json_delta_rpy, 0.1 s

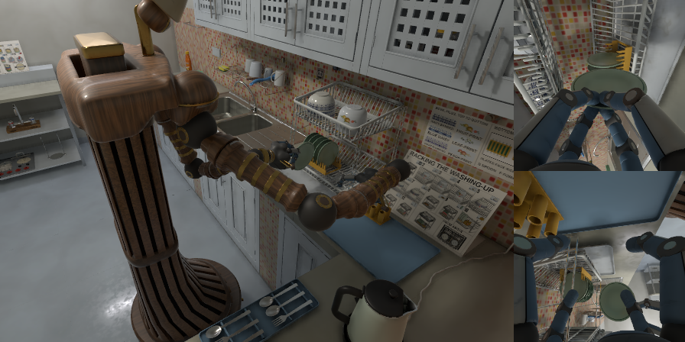R 704 -406 166, 7 62 -78, -60 65 47, 124, tips 0 -75 179, 68 0 179, 0 69 178, -69 0 179. L 620 -84 232, 93 20 -30, -10 -66 -74, 6, tips 0 12 178, 11 0 177, -1 -13 178, -11 -1 178. Base. Camera -224 -1110 980, 44 72 -54, 85 -52 0

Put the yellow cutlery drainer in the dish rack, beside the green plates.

{"right": {"position": {"x": 16.3, "y": -13.1, "z": -9.6}, "rotation": {"roll": -3.2, "pitch": 0.0, "yaw": 2.7}, "grip": 0.58}, "left": {"grip": 0.00}}
